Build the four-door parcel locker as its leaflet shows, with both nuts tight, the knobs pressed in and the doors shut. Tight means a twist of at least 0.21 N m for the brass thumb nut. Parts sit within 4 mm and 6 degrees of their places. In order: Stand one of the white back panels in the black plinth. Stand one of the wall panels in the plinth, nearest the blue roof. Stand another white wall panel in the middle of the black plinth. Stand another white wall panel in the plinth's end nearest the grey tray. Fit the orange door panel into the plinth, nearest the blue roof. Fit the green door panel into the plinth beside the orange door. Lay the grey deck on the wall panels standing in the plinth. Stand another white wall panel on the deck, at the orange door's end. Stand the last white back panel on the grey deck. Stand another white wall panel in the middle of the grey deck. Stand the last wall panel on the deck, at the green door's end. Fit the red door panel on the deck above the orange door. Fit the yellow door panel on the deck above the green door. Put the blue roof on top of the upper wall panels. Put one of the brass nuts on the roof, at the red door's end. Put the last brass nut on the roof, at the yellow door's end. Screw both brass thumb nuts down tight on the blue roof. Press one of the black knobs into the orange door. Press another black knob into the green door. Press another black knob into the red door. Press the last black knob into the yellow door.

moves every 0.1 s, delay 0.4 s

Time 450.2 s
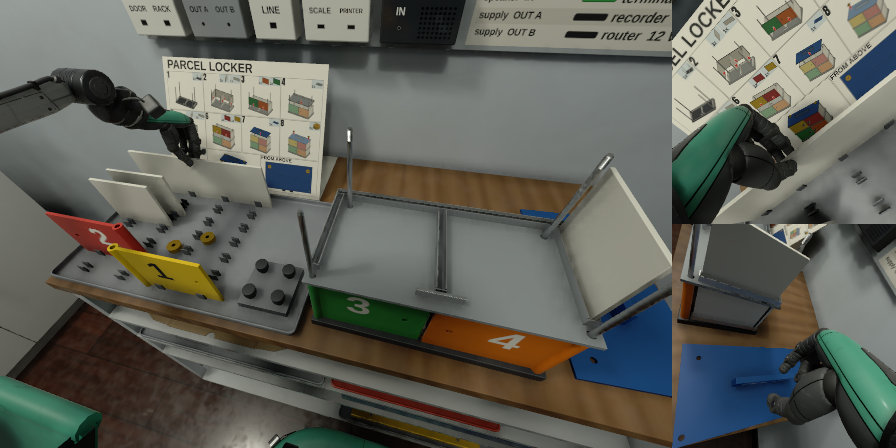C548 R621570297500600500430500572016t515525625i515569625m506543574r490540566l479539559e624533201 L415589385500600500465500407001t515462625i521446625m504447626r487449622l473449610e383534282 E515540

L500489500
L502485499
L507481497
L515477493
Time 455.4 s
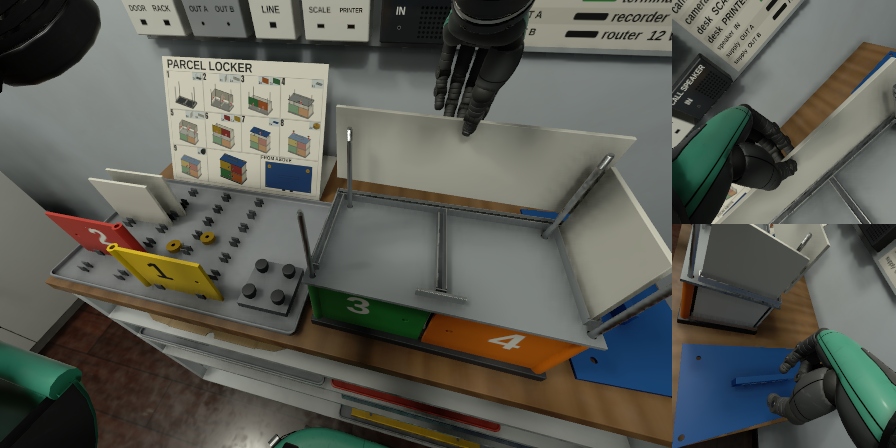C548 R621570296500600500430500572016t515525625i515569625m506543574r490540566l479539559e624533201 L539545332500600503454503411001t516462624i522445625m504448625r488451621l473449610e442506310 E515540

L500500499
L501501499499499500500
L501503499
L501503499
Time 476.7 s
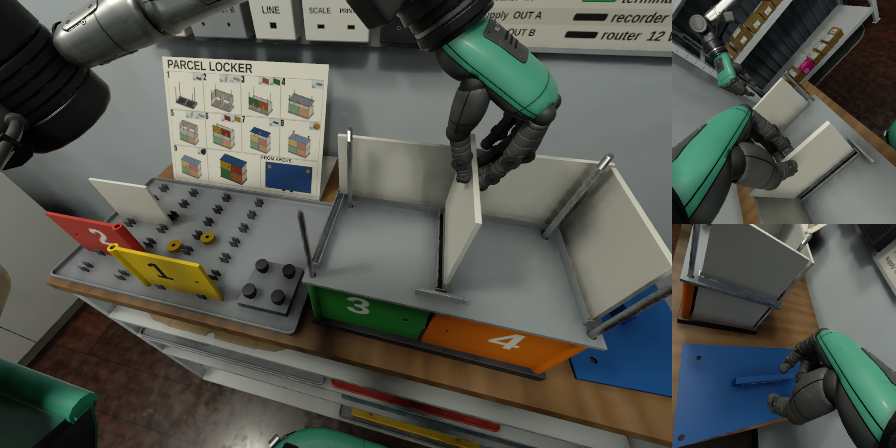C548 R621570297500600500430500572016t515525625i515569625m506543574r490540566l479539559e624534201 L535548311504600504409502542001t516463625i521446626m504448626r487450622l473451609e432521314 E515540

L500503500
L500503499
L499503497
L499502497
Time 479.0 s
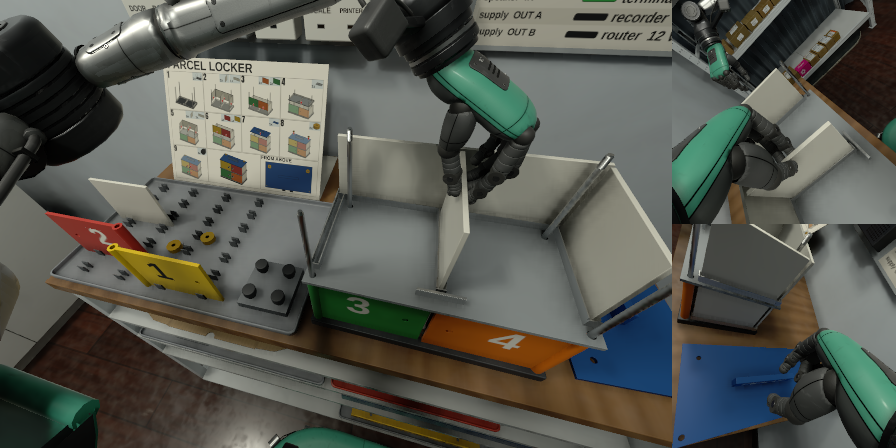C548 R621570297500600500430500572016t515525625i515569625m506543574r490540566l479539559e624534201 L535554312502600499409503542002t516464625i522446626m504448626r488451622l473451609e432525314 E515540

hold
Lt499493498i499505498m500501500r500502499
Lt501500500i500501500m500501500r500501500
Lt500501500i500499500m500499500r500499500l500499500
Lt500501500i500498500m500498500r500498500l500498500
Lt499502500i500498500m500497500r500497500l500497500
Lt500502500i500497500m500496500r500496500l500496500
Lt499507500i500492500m500490500r501490500l499491500
Lt499508499i500489499m500488499r500484500l499487501
Lt499506499r500488500
Lt500502499i499496500m500496500r499493499l500491500
Ll501494500
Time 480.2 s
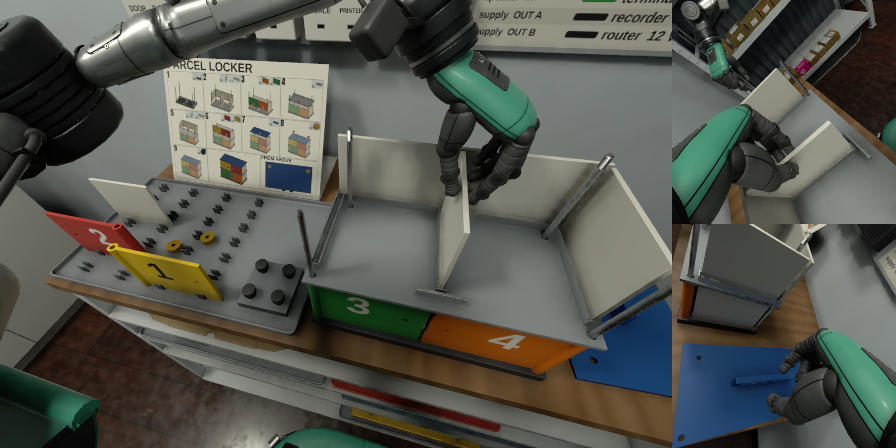C548 R621570296500600500430500572016t515525625i515569625m506543574r490540566l479539559e624534201 L535554312502600499409502542007t516467625i522443626m504445626r488448622l473448609e432525314 E515540

hold
hold
hold
hold
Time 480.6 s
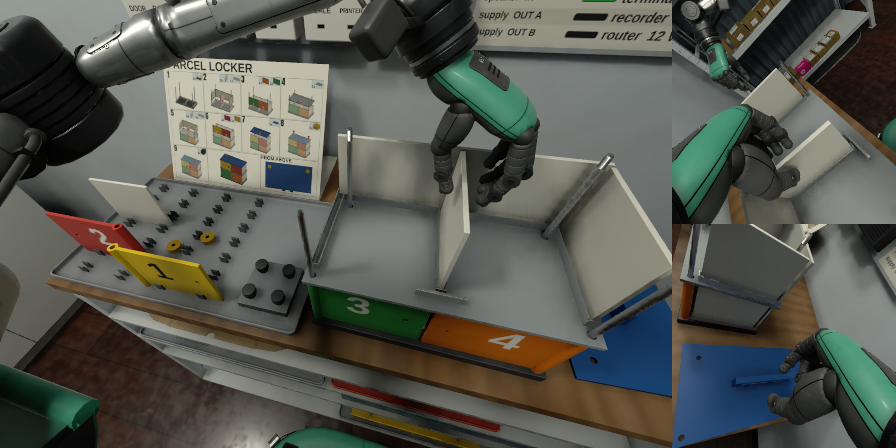C548 R621570296500600500430500572016t515525625i515569625m506543574r490540566l479539559e624534201 L535554312502600499409503542025t515474624i521433625m504433625r488434622l472434610e432525314 E515540

hold
L499497500
L499492500
L499485500
L500477500
L500473500
L500473499
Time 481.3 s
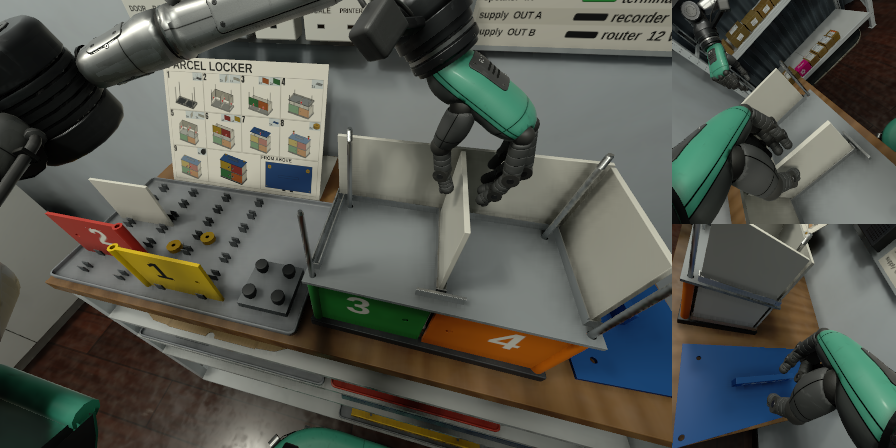C548 R621570296500600500430500572016t515525625i515569625m506543574r490540566l479539559e624534201 L535554312502600499409503542025t515473624i521433626m504433625r487433621l473431610e432525314 E515540

L500480499
L500489500
hold
hold
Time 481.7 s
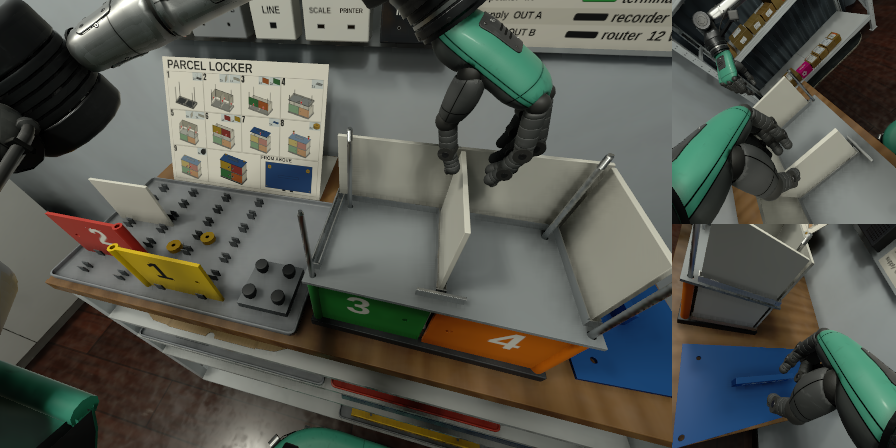C548 R621570296500600500430500572016t515525625i515569625m506543574r490540566l479539559e624534201 L534546312502600499409503542025t515473624i521433626m504433625r487433621l473431610e433522314 E515540

hold
L497491499e498492498
L494482500
L485478504500496500500
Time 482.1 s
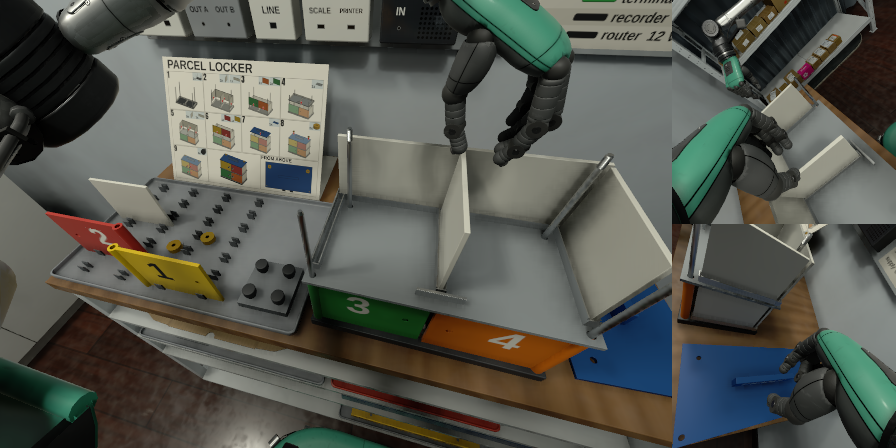C548 R621570297500600500430500572016t515525625i515569625m506543574r490540566l479539559e624534201 L534540312502600499409503542025t515473624i521433626m504433625r487433621l473431610e435520314 E515540

L474483509500491500500
L462493514500487500500
L453503517500485500500
L448511518500484501500e451509483
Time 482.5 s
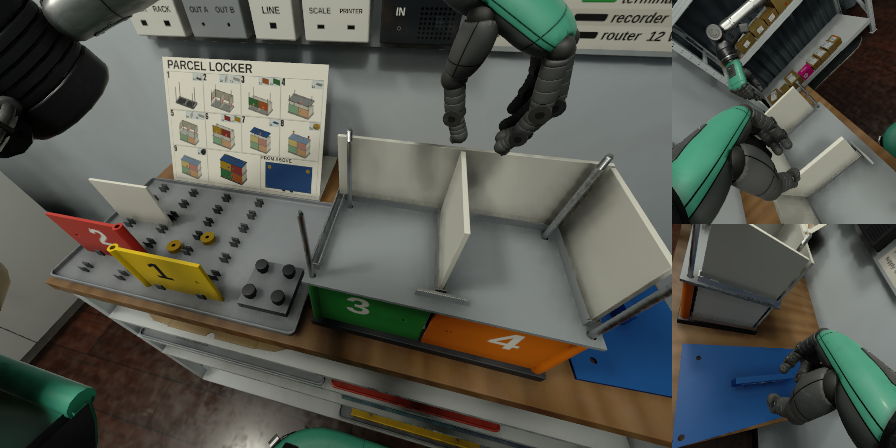C548 R621570297500600500430500572016t515525625i515569625m506543574r490540566l479539559e624534201 L533536312502600499409503542025t515473624i521433626m504433625r487433621l473431610e434517313 E515540

L448513518500484501500e452509479
L449513518499484501500e453509475
L448512518499484500500
L448512517500484500500
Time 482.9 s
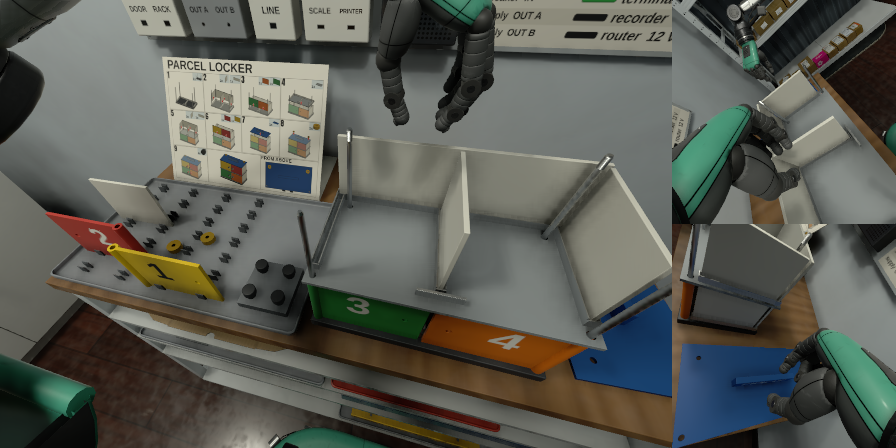C548 R621570297500600500430500572016t515525625i515569625m506543574r490540566l479539559e624534201 L517535318503600500403503524025t515473624i521433626m504433625r487433621l473431610e421518310 E515540

L449512516500484501500
L449512516500484501500
L449512517500484501500
L448513517500484501500
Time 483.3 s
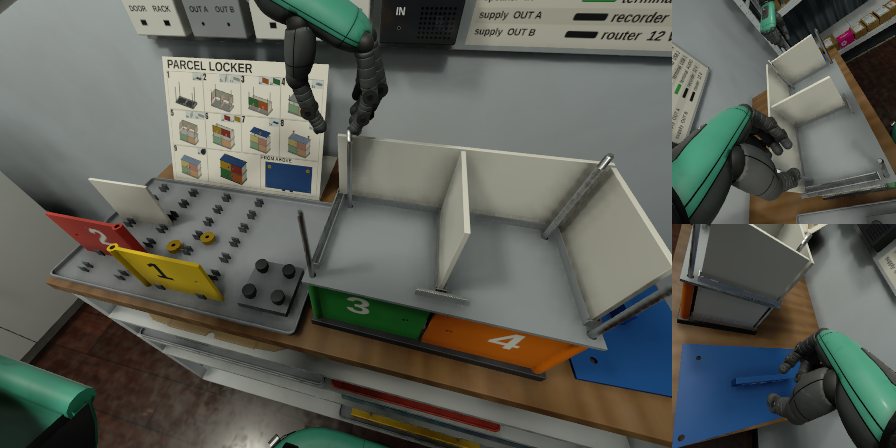C548 R621570296500600500430500572016t515525625i515569625m506543574r490540566l479539559e624534201 L496540326503600500400503501025t515473624i521433626m504433625r487433621l473431610e401522300 E515540

L448514517499484501500
L449515517499484501500
L450515518500484501500
L449514517500484501500
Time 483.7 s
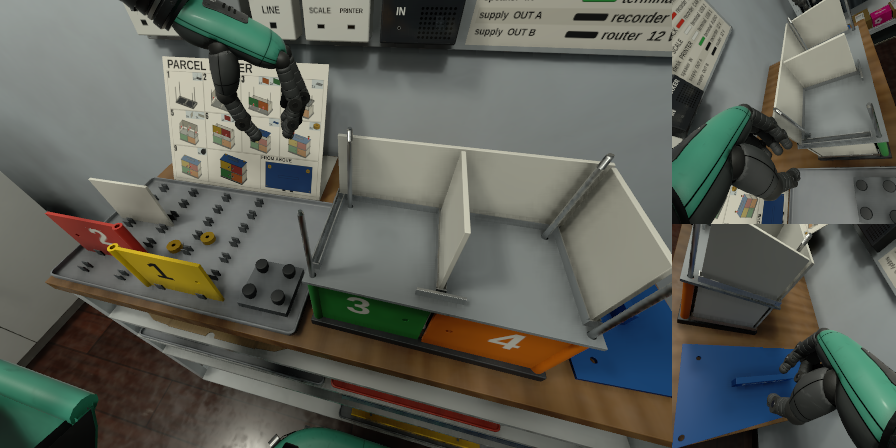C548 R621570296500600500430500572016t515525625i515569625m506543574r490540566l479539559e624534201 L475545333502600500402502478025t515473624i521433626m504433625r487433621l473431610e387527287 E515540

L448512516500484500500
L448513517500484500500
L448514519500484501500
L447514519500484501500
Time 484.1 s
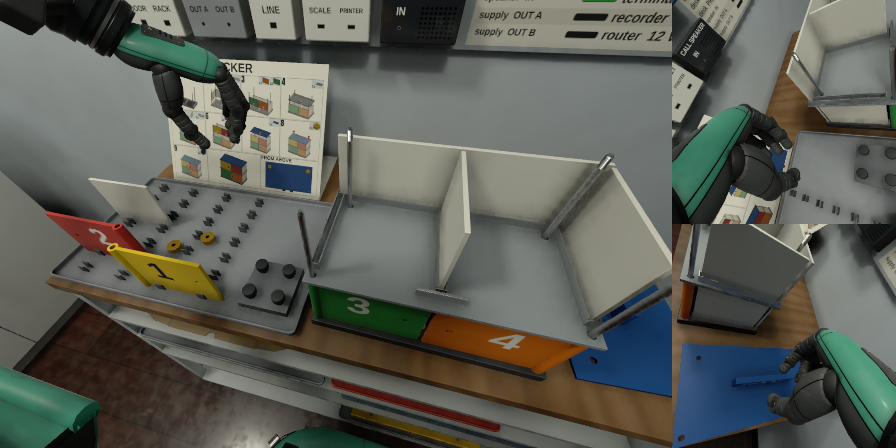C548 R621570296500600500430500572016t515525625i515569625m506543574r490540566l479539559e624534201 L454551340502600500410502457025t515473624i521433626m504433625r487433621l473431610e379530274 E515540

L447513518500484501500e495503486
L447514518500484501500e496504489
L448514518500484501500e498504492
L449514519500484500500
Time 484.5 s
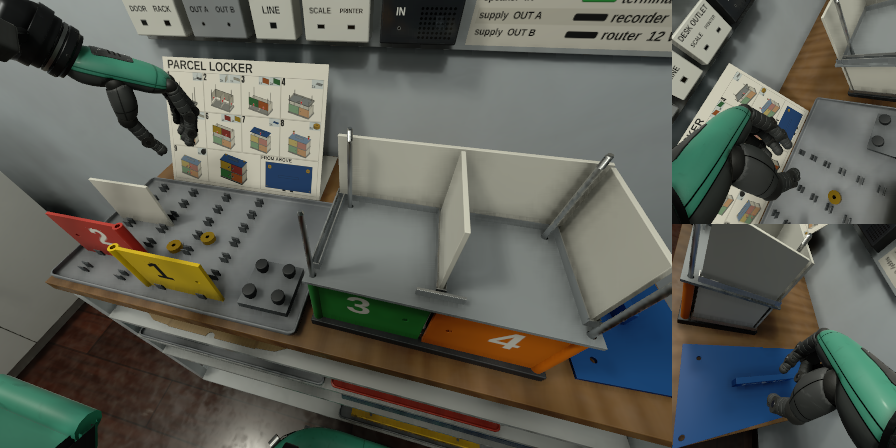C548 R621570297500600500430500572016t515525625i515569625m506543574r490540566l479539559e624534201 L433557348502600500422501437025t515473624i521433626m504433625r487433621l473431610e375532264 E515540

L450514519500484500500
L451514519500484501500
L453516518500484501500
L460522515500486501500
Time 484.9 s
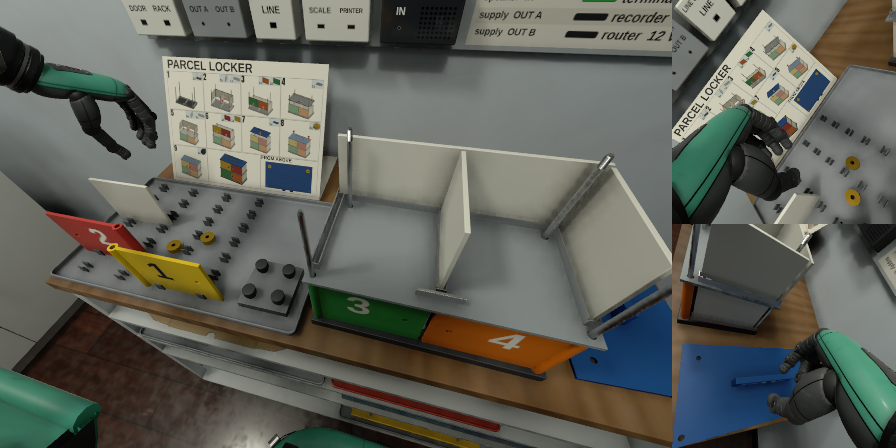C548 R621570296500600500430500572016t515525625i515569625m506543574r490540566l479539559e624533201 L411562355501600500438501421025t515473624i521433626m504433625r487433621l473431610e374533259 E515540

L469527511501488501500
L479528507501493501500
L487526504
L494521502
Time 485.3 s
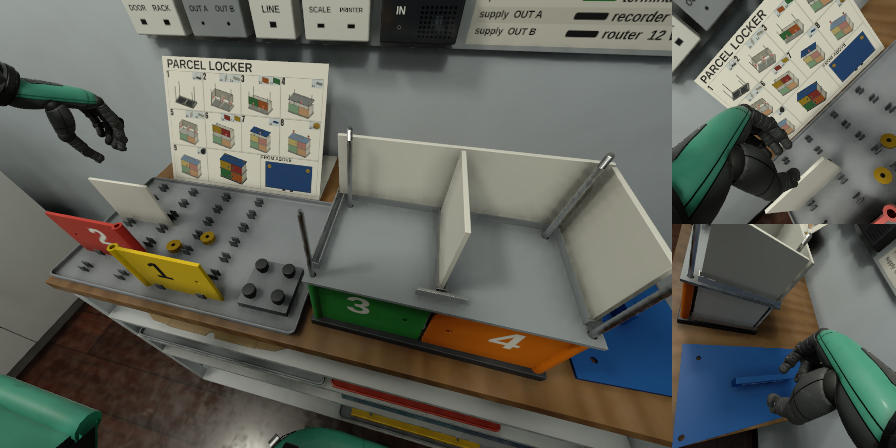C548 R621570296500600500430500572016t515525625i515569625m506543574r490540566l479539559e624533201 L391569363501600499457500410025t515473624i521433626m504433625r487433621l473431610e374533259 E515540

L498516501
L500508500
hold
hold
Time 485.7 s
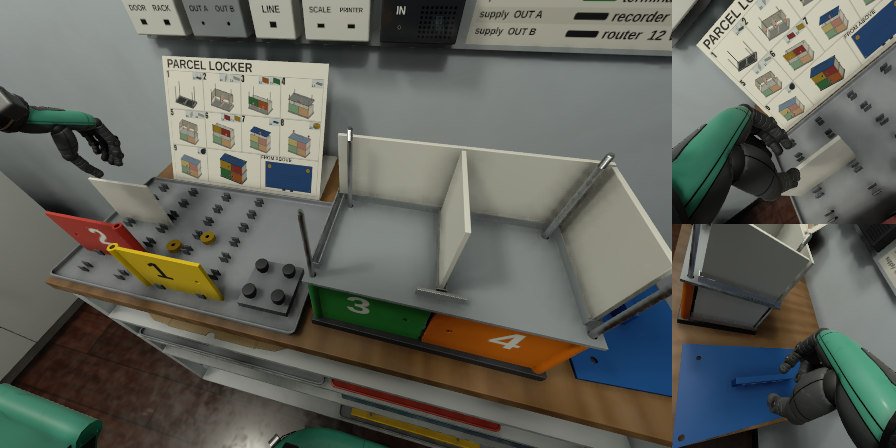C548 R621570296500600500430500572016t515525625i515569625m506543574r490540566l479539559e624533201 L383580365501600500465500406025t515473624i521433626m504433625r487433621l473431610e374533260 E515540

hold
hold
L499504500500499500500
L499509500
L499512500
